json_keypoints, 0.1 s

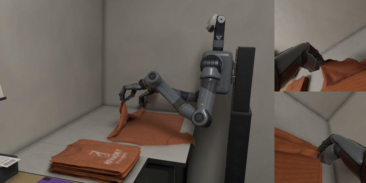R 574 -209 54, -3 -1 -100, 95 -31 -3, 0, tips 17 43 121, 25 58 124, 6 61 125, -13 53 121. L 541 276 203, 36 7 -93, -91 -18 -37, 0, tips 16 -49 119, 24 -55 124, 6 -55 124, -13 -51 121. Base. Camera -28 1738 550, 32 -93 -18, -95 -33 3
{"right": {"points": [578.0, -207.8, 173.9, 564.8, -205.9, 54.2, 583.8, -212.1, 53.7], "thumb": [17.4, 43.3, 120.6], "index": [24.5, 58.3, 124.4], "middle": [5.6, 60.9, 125.1], "ring": [-13.1, 53.4, 121.2]}, "left": {"points": [497.9, 266.8, 314.7, 532.1, 273.8, 199.5, 550.4, 277.4, 206.8], "thumb": [16.1, -49.2, 119.0], "index": [24.2, -54.7, 123.8], "middle": [5.6, -54.9, 123.8], "ring": [-12.9, -50.9, 121.1]}, "base": [0.0, 0.0, 0.000]}

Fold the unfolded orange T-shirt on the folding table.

{"right": {"points": [592.9, -207.2, 185.8, 579.8, -205.3, 66.1, 598.8, -211.5, 65.6], "thumb": [20.5, 64.3, 110.4], "index": [23.5, 41.5, 117.4], "middle": [5.6, 50.3, 120.6], "ring": [-13.2, 53.3, 121.3]}, "left": {"points": [518.3, 266.8, 322.0, 551.0, 274.0, 206.4, 569.3, 278.1, 213.5], "thumb": [20.8, -65.5, 110.3], "index": [23.2, -40.1, 117.6], "middle": [5.6, -48.4, 119.7], "ring": [-13.0, -50.8, 121.1]}}
